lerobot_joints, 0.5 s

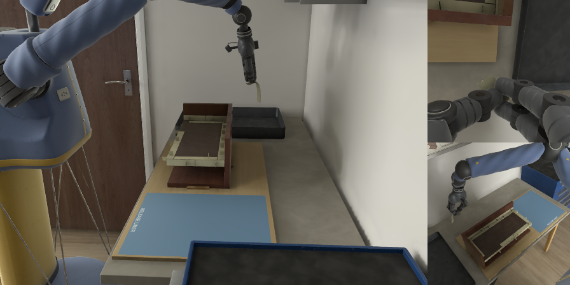R joints 125 1 -113 76 -59 33 84, 857 233 330, 16 22 -96, -2 97 23, 0, tips 0 -6 175, 15 4 177, -15 5 177. Torso joints 609. Base. Camera 815 -1462 649, -6 94 -34, 100 7 0
{"j1.pos": 125.2, "j2.pos": 0.5, "j3.pos": -113.4, "j4.pos": 76.2, "j5.pos": -58.9, "j6.pos": 32.9, "j7.pos": 83.7, "grip.pos": 0, "thumb_x.pos": 0.0, "thumb_y.pos": -6.4, "thumb_z.pos": 175.3, "index_x.pos": 15.2, "index_y.pos": 4.3, "index_z.pos": 176.7, "middle_x.pos": -15.2, "middle_y.pos": 4.7, "middle_z.pos": 177.1, "t1.pos": 609.0, "forward.pos": 0.0, "left.pos": 0.0, "turn_left.pos": 0.0}

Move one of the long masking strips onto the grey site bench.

{"j1.pos": 115.5, "j2.pos": -2.4, "j3.pos": -112.2, "j4.pos": 62.6, "j5.pos": -54.7, "j6.pos": 26.2, "j7.pos": 96.5, "grip.pos": 0, "thumb_x.pos": 0.0, "thumb_y.pos": -1.2, "thumb_z.pos": 172.7, "index_x.pos": 15.2, "index_y.pos": 1.4, "index_z.pos": 175.7, "middle_x.pos": -15.2, "middle_y.pos": 0.0, "middle_z.pos": 175.2, "t1.pos": 609.7, "forward.pos": 0.0, "left.pos": 0.0, "turn_left.pos": 0.0}
